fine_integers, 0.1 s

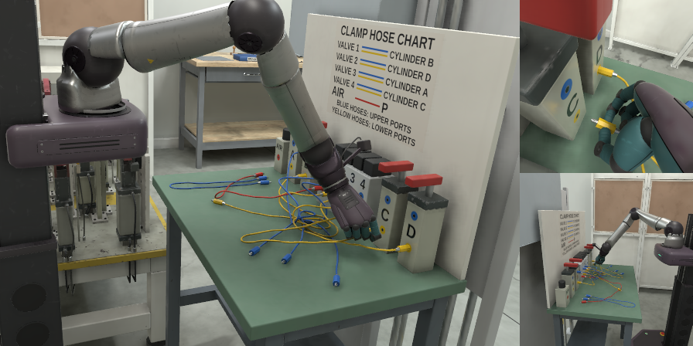R 591 -280 900, 49 10 -87, -11 -98 -17, 2, tips 18 35 106, 19 57 108, 7 46 61, -10 44 54, -22 43 50. Base. Camera -162 -1027 1393, 49 81 -33, 86 -50 7
59115,-28039,89954,-28999,2197,-7410,163,1848,3477,10589,1941,5708,10791,657,4572,6095,-1003,4375,5443,-2233,4261,4987,0,0,0

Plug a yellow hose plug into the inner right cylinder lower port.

59237,-28083,89931,-29078,1802,-6750,0,1980,4638,9979,2055,4543,10106,657,4574,6131,-1004,4375,5557,-2175,4210,5046,8,1,1
